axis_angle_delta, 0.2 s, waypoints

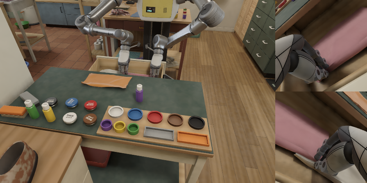R 489 -169 713, -9 1 -100, 99 -9 -9, 1, tips 17 41 134, 25 59 135, 6 57 135, -12 55 132. L 498 21 704, 2 0 -100, -100 6 -2, 0, tips 17 -40 135, 26 -55 136, 7 -57 136, -11 -55 132. Base. Camera 1506 62 1376, -77 -11 -63, -15 99 0

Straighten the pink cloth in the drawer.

right position: 0.0 0.0 0.0; rotation: -0.45 0.89 -0.05 0.1; gripper: 0.0; thumb: 0.1 0.5 0.0; index: 0.0 -0.5 0.0; middle: 0.0 -0.5 0.0; ring: 0.0 -0.4 -0.1
left position: 0.0 0.0 -0.1; rotation: 0.23 0.84 0.49 0.1; thumb: 0.1 -0.6 -0.1; index: -0.1 0.4 -0.2; middle: 0.0 0.4 -0.1; ring: 0.0 0.3 0.0
base: 0.0 0.0 0.0
